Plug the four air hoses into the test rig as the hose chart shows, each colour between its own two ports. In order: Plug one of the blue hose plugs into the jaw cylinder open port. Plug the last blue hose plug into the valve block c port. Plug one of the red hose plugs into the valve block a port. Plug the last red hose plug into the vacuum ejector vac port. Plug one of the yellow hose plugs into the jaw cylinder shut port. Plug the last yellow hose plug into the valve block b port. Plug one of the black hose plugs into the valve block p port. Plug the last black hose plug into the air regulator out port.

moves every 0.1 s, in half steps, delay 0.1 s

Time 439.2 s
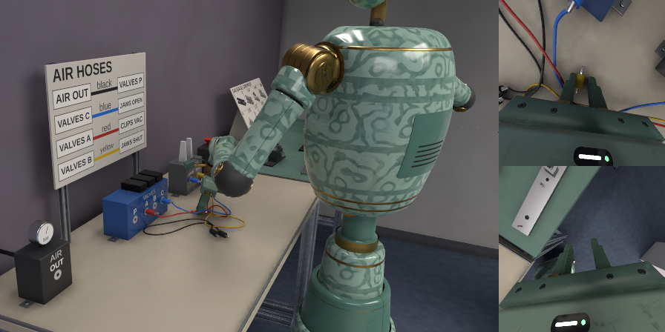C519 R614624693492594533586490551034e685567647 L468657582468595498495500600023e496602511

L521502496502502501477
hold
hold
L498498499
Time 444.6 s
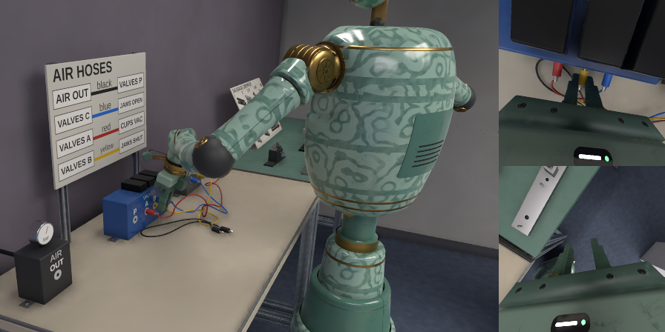C519 R614624693492594533586490551034e685567647 L442647563472595511532499595013e484582491

L475500506
hold
hold
L494500501
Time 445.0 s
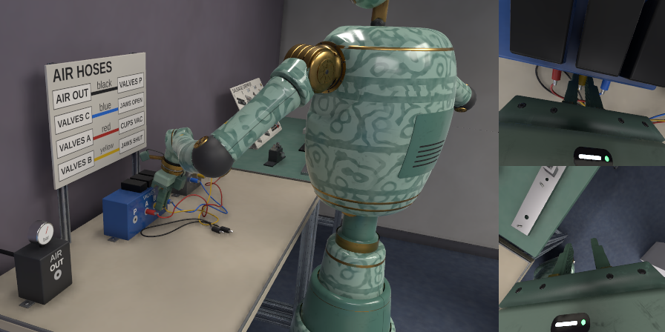C519 R614624693492594533586490551034e685567647 L441647563473596510532499595013e483582491

L502500497
L504498498
L504498498
hold
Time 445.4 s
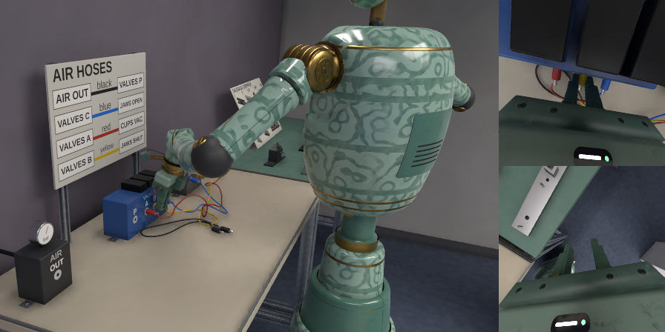C519 R614624693492594533586490551034e685567647 L441647563471595511532499595013e483582490

hold
L504498498500500500516
hold
hold
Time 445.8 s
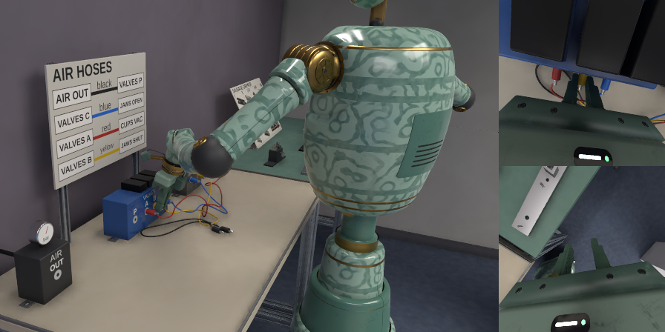C519 R614624693492594533586490551034e685567647 L442647563471595511532499595029e484582490

hold
L501496498
L511468496
L523440493500504500500
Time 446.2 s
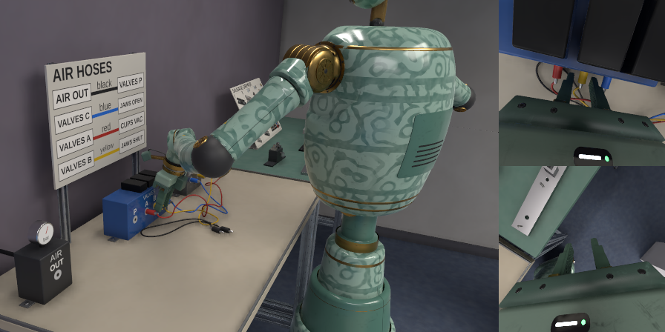C519 R614624693492594533585490551034e685567647 L442645563471595511532499595029e483580489

L526446495500522500500
L524466498500546500492
L530476498500566500500
L538476497500578497500
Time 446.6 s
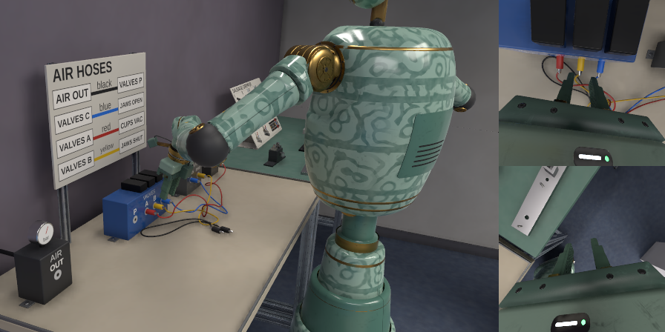C519 R614624693492594533586490551034e685567647 L448635562474595518554499584021e480569482

L544478496500582497500
L546482496500584500500
L549488495500584500500e486438489
L551492494501584498500e488450496
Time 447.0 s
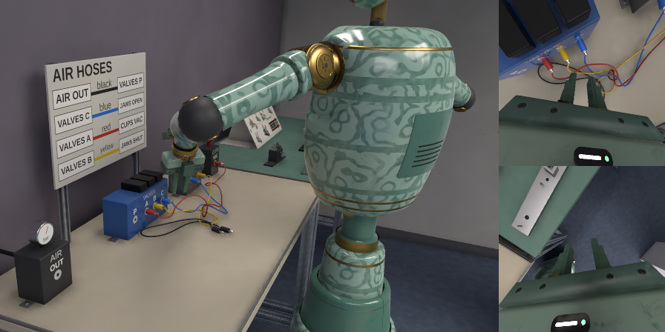C519 R614624693492594533586490551034e685567647 L458631561489595528593500536021e476554478

L552498492501584498500
L553500490500584500500
L553502490500584500500
L551504489500584500500
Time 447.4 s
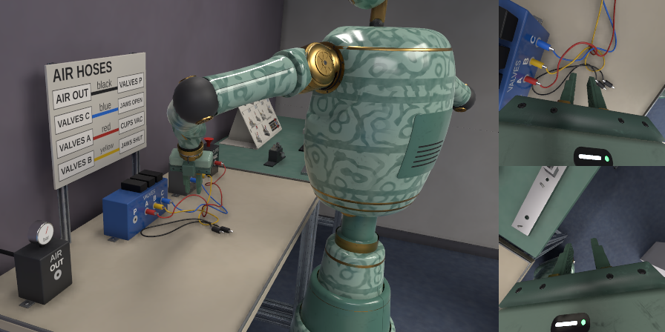C519 R614624693492594533586490551034e685567647 L469631559508595529597500474021e475549478

L550508488500584500500
L550510488500584500500
L549512490500584500500
L547514488500584500500
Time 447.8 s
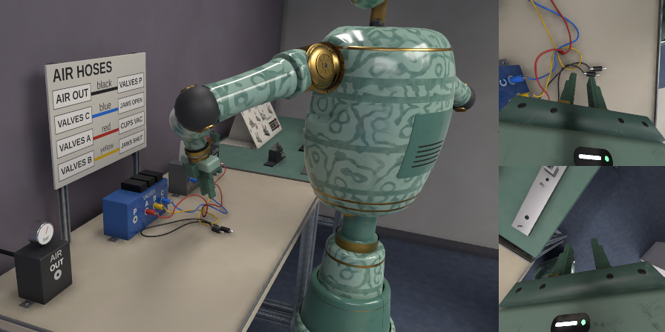C519 R614624693492594533586490551034e685567647 L480633556524595518561500421021e477558479

L543518488500584500500
L538524487500584500500e513560523
L533530487500582500500
L526534490500580500500
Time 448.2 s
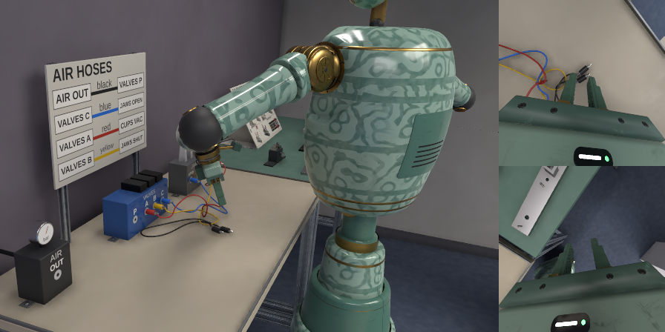C519 R614624693492594533586490551034e685567647 L488637554530595503510500400021e478567483

L513534493502570501500
L504528495502554501500
L502516497500530500500
L501504498500510500500
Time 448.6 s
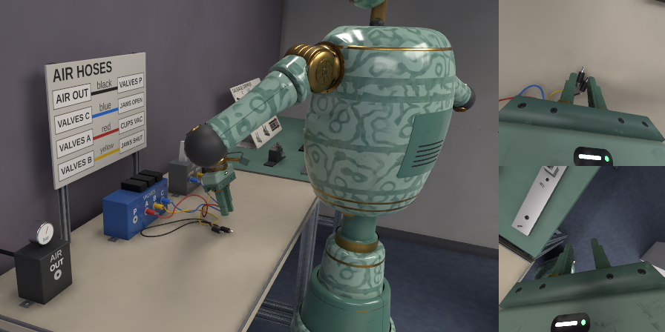C519 R614624693492594533586490551034e685567647 L491644552527596488458500409021e480576488

hold
hold
L509526495
L519550489499498502500
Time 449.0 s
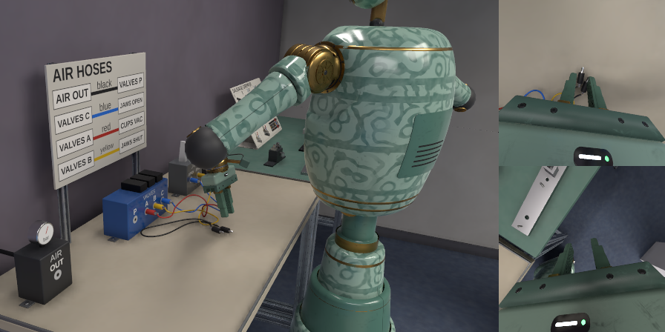C519 R614624693492594533586490551034e685567647 L492645552526596487454500411021e481578489

L520554490e528532496
L515546494e527530498
L506530499
L494516505
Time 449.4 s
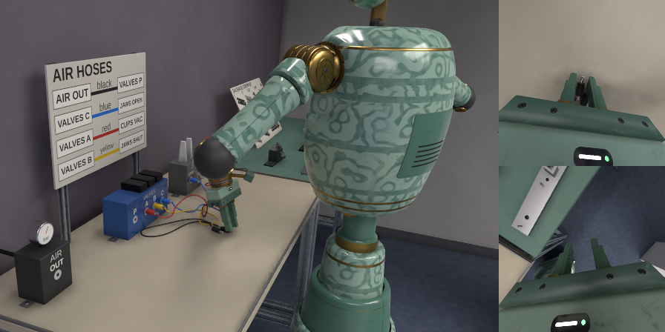C519 R614624693492594533586490551034e685567647 L495657550526596486455500411021e486584489

L485508509
L481502511
L477502513
L477504513500500500478
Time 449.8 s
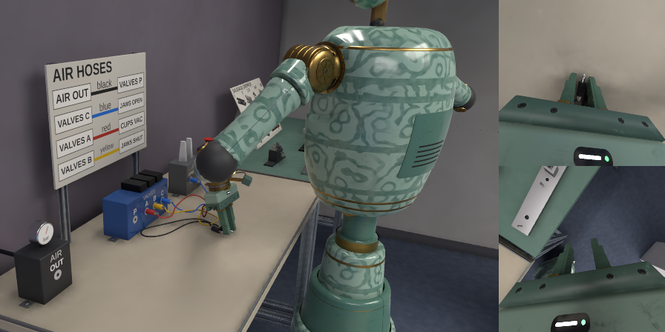C519 R614624693492594533586490551034e685567647 L492658552526596486454500411021e485585491

L481504511
hold
hold
L496502502
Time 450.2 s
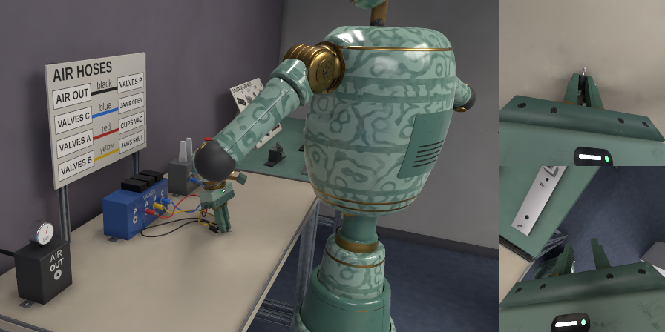C519 R614624693492594533586490551034e685567647 L490658554526595486454500411013e485585492

L496486502
L498468503
L500456503
L500454503
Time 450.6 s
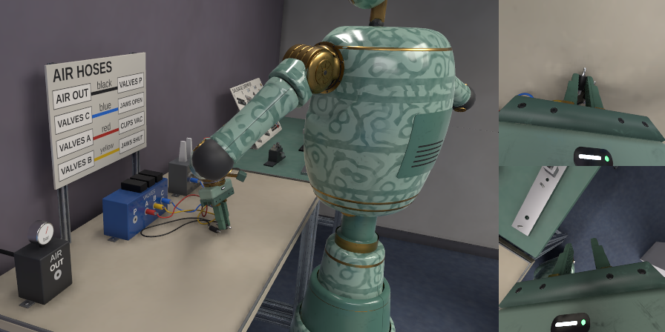C519 R614624693492594533586490551034e685567647 L489653554526596486454499411013e482582492

L499472502
L500490500
hold
L500500500
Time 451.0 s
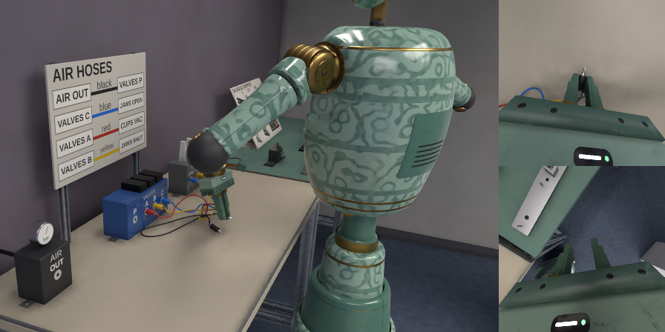C519 R614624693492594533586490551034e685567647 L490648554526596486454499411013e481580492

L500502500
L507516508
L512532514501500498500
L510536513
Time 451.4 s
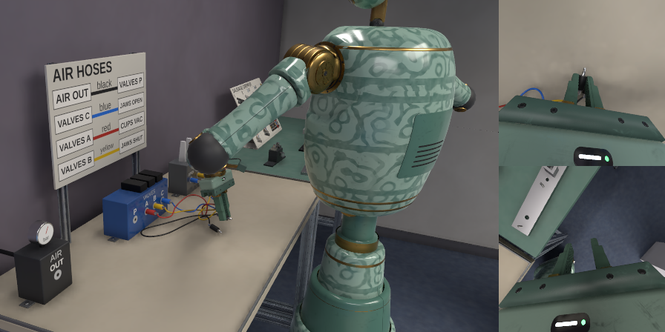C519 R614624693492594533586490551034e685567647 L490651556526595486455500411013e482583493

L508532506
L504524501
L502516501500502500510e513514503
L500508500500502500508
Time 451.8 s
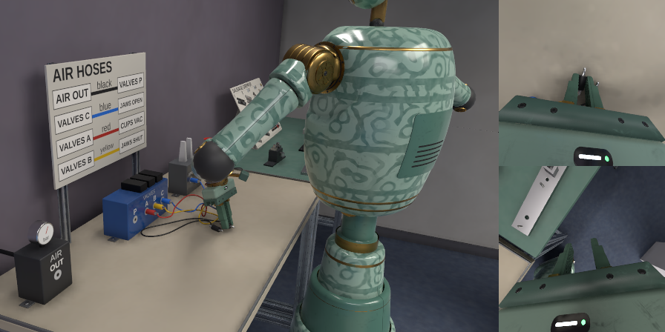C519 R614624693492594533586490551034e685567647 L492657557527595486454500411014e485587495

L500502500500500500500
hold
L500502500
L493502502
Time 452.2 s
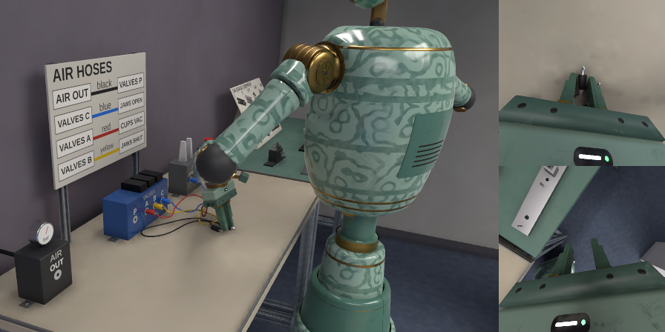C519 R614624693492594533586490551034e685567647 L492658557527595486454500411021e486587495

L488502506
L488502506
hold
hold
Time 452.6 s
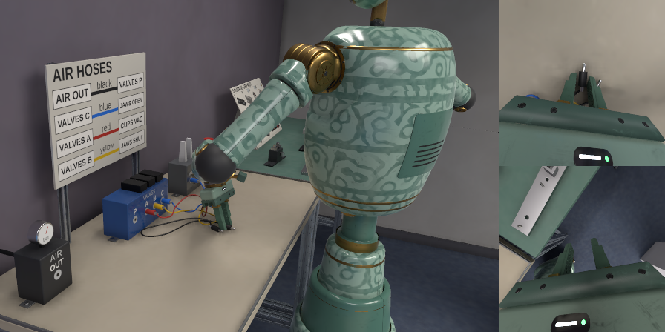C519 R614624693492594533586490551034e685567647 L490658558527595486454500411021e485587496

hold
L496502502502500501478
hold
hold
hold
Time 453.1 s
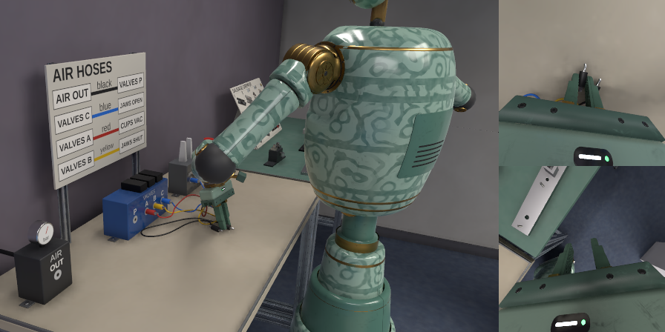C519 R614624693492594533586490551034e685567647 L490658558527595486454500411013e485587496

L499494502
L499476502
L496460502
L494452501
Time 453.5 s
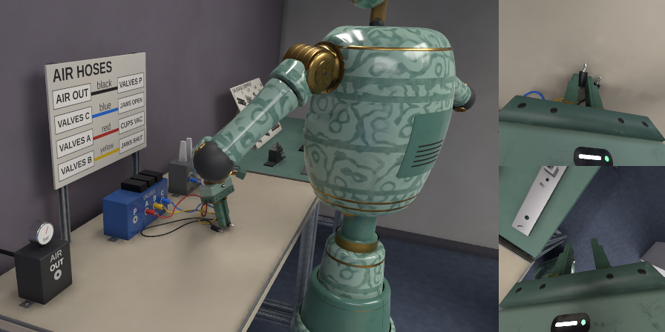C519 R614624693492594533586490551034e685567647 L489654558526596487454500411013e484586496

L494462501
L500482500
L500496500
hold
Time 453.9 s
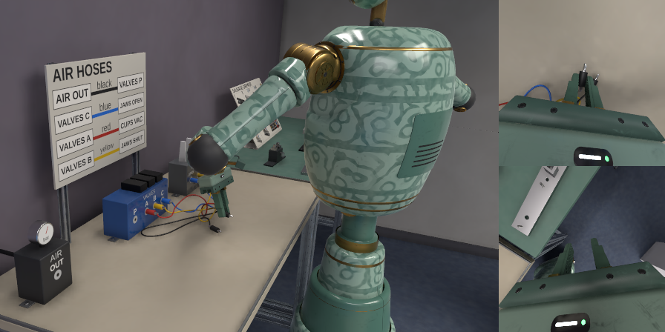C519 R614624693492594533586490551034e685567647 L489648558527595487454500411013e481582495

hold
hold
hold
L496496492500478500500
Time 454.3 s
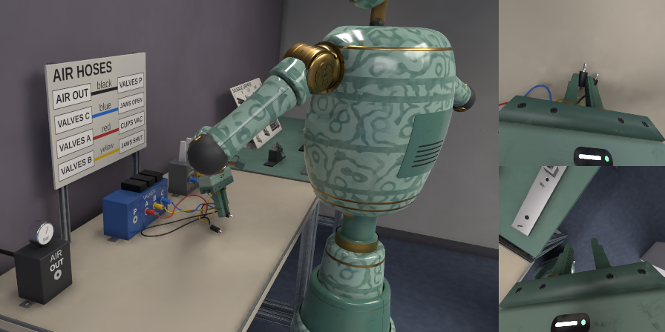C519 R614624693492594533586490551034e685567647 L489648558527595487454500411013e481582495

L492490484501454498500
L486486479501434498500e505462448
L481486475501422498500
L476486476501418498500
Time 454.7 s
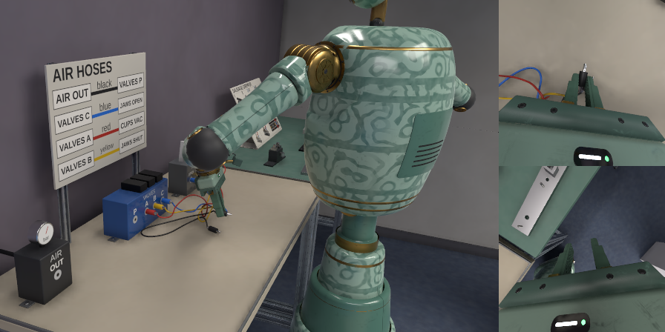C519 R614624693492594533585490551034e685567647 L486646555530595499492501400013e481577488

L472484478503418500500
L468484480503418500500
L465484483503418500500e497428465
L461486485502416501500e495430474
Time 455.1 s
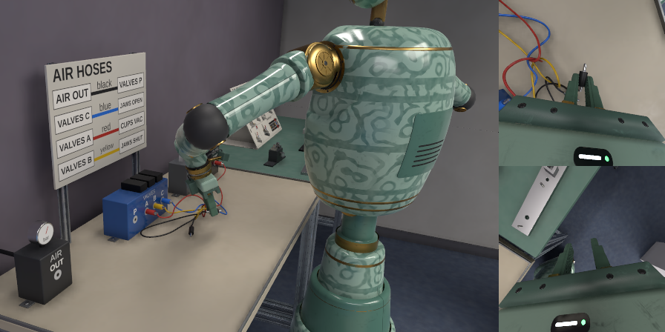C519 R614624693492594533586490551034e685567647 L479642550524595521559503419013e481558475

L460486487502416501500e504446475
L459488491502418501500e526488470
L455488490502418501500
L452490493500416503500
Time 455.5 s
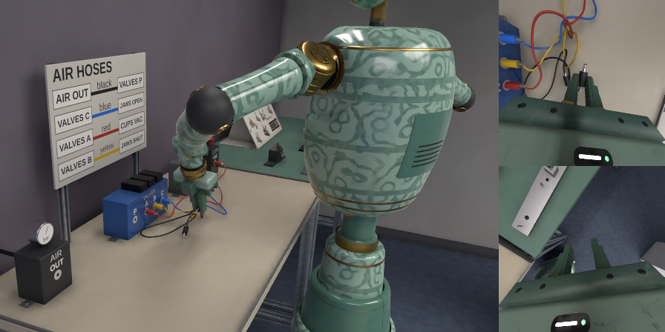C519 R614624693492594533586490551034e685567647 L471640548508595532593504463013e483552471

L452490496500416503500
L453490499500416503500
L453492499500416503500e522542502
L454494500500416503500
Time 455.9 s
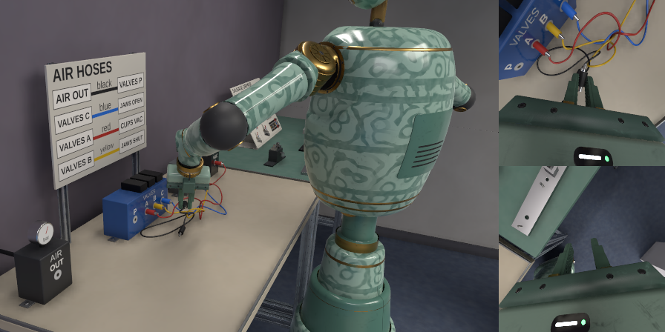C519 R614624693492594533586490551034e685567647 L459637548484594529594506533013e491561467

L456494501500416503500
L455494503499416504500
L459494504498418503500
L466494504499430502500
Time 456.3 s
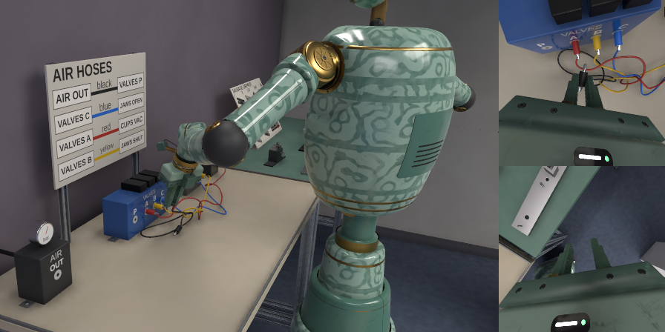C519 R614624693492594533586490551034e685567647 L449636548468594513556508582013e490571473

L473494502499446502500
L486498502499468502500
hold
L501500498
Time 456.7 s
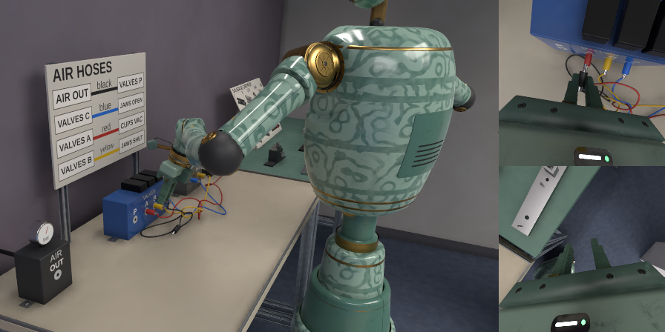C519 R614624693492594533586490551034e685567647 L446636549464593503533509594013e489576478

hold
hold
hold
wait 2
L491506475e511494483
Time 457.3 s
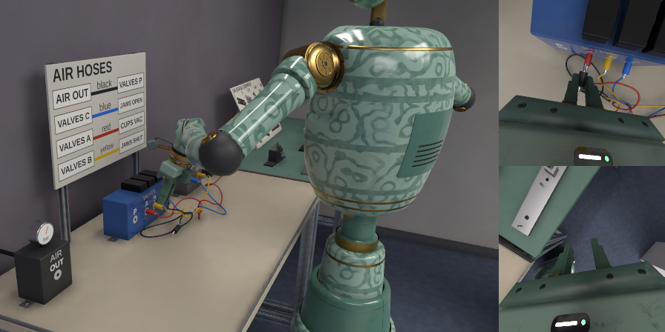C519 R614624693492594533586490551034e685567647 L446636549464593503533509594013e489576478

L481516452502498501500
L475528448
L474538455
L478540470
